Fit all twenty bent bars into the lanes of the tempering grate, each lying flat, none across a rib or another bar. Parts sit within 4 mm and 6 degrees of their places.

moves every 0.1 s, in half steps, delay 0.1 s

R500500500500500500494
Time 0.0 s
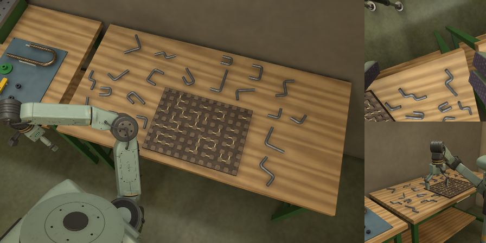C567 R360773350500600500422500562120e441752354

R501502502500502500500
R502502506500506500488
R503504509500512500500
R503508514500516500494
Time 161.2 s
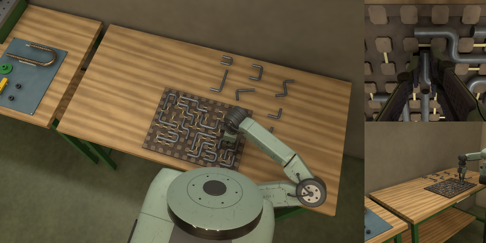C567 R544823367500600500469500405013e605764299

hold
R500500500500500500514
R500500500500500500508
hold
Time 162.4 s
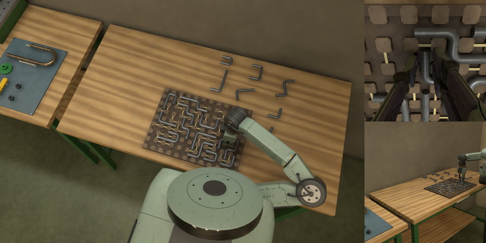C567 R544823367500600500469500405021e605764299

R502468499500500500504
R504470507
R509476520
R514482535e499496528
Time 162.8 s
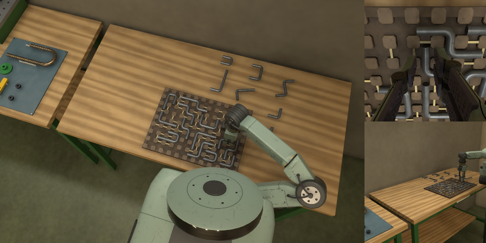C567 R545817368500600500469500405025e604762299

R518484549
R526490563
R532496576
R536500587499498498504e503524566
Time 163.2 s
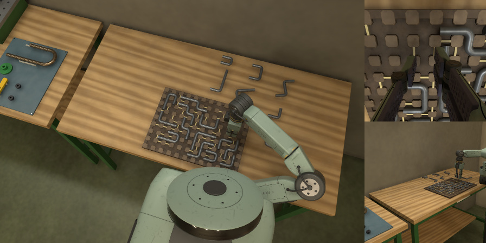C567 R550814379500600500469500405025e603761308

R538502588e508542575
R539502590
R540500592
R540500592
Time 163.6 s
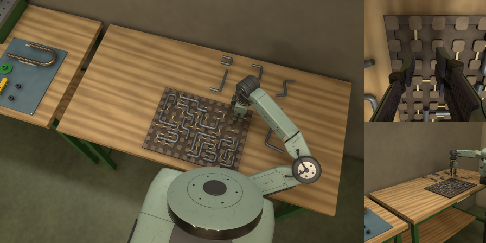C567 R557814396500600499470499405029e604766321

R540502592e485514562
R540502592
R539502590504498499500
R539498590
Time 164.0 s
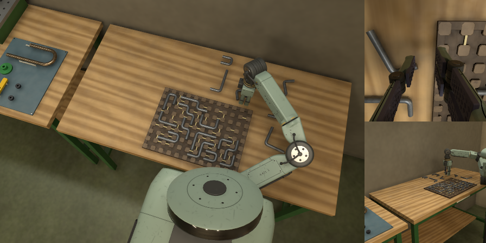C567 R566814416500600499470499405029e600769335

R539498590
R536500589
R534502581
R529510568
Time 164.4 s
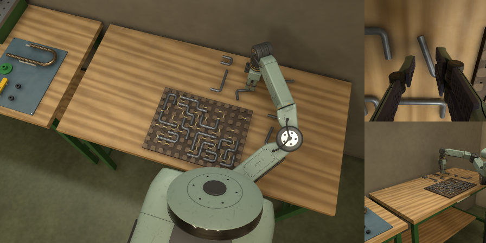C567 R575814438500600499471499404029e590771353

R523518556
R518522540
R511520526
R506514513
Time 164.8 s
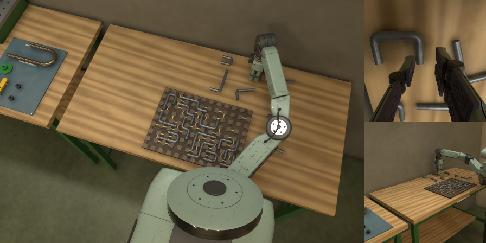C567 R580818449500600499471499404029e585774361

hold
hold
hold
hold
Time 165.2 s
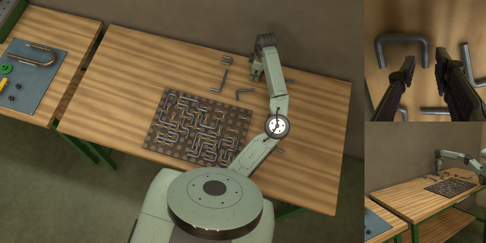C567 R580819450500600500471500404029e585775361

R500506500
R502514499
R503522497
R501524497
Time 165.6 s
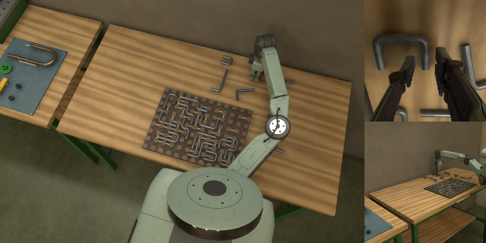C567 R580821450500600500471500404029e586775361

R501522497
R500518500500498500500
R500514500
R500508500
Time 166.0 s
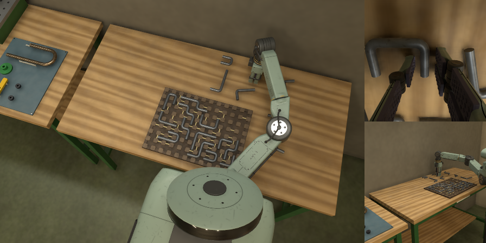C567 R581825449500600500472500404029e587777360

R500504500
hold
R500500500500500500471
hold
hold
